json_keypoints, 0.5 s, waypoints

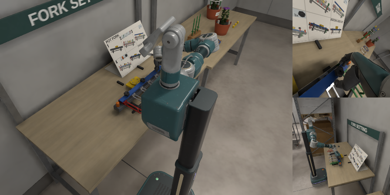R 399 -544 105, 0 0 -100, 39 -92 0, 53, tips 13 13 124, 24 82 125, 6 81 125, -10 40 62, -21 39 56. Base. Camera -218 601 1074, 38 -61 -70, -85 -53 0
{"arm": {"points": [399.3, -544.4, 225.1, 385.0, -510.9, 105.1, 413.8, -578.1, 105.2], "thumb": [13.0, 13.1, 124.0], "index": [23.7, 82.0, 125.2], "middle": [6.3, 80.5, 125.0], "ring": [-9.9, 40.2, 61.6], "little": [-21.2, 38.8, 56.0]}, "base": [0.0, 0.0, 0.000]}

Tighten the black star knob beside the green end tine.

{"arm": {"points": [394.1, -551.3, 260.6, 379.9, -516.6, 140.6, 408.1, -585.8, 140.5], "thumb": [15.3, 11.7, 124.5], "index": [23.7, 82.4, 125.3], "middle": [6.6, 82.3, 125.0], "ring": [-10.0, 40.2, 65.2], "little": [-21.2, 39.1, 59.8]}, "base": [0.0, -0.1, 0.000]}
